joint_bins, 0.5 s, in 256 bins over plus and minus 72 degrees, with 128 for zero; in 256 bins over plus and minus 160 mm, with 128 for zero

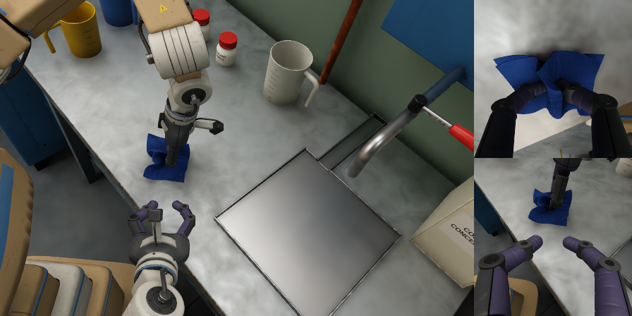R joints 68 4 -69 94 -51 -7 155, 326 176 873, -9 86 -50, 99 10 -1, 24, tips 0 -21 146, 0 20 147. L joints -50 138 44 120 -63 22 -104, 309 324 816, -18 -1 -98, 11 -99 -1, 5, tips 0 10 145, 0 -11 145. Torso joints 379. Camera 402 -98 1490, 7 54 -84, 99 5 12

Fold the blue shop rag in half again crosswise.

128 128 128 128 128 128 128 49 128 128 128 128 128 128 129 128 128 128 128 129 128 0 128 117 120 128 141 116 128
